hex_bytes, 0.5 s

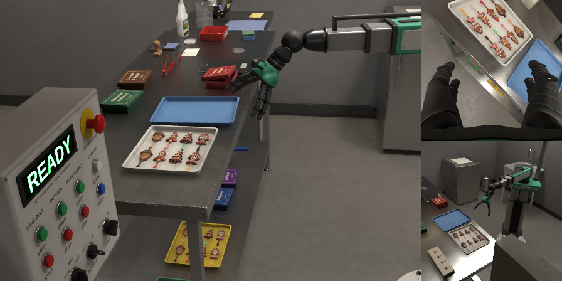R 72 662 1597, -66 74 -13, -51 -32 80, 126, tips 18 -74 147, 18 74 147, -18 74 147, -18 -74 147. Camera 798, -2 45 89, 100 6 0

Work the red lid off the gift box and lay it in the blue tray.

4D3E017B775D810B3E000800800800800800800800800800800800800
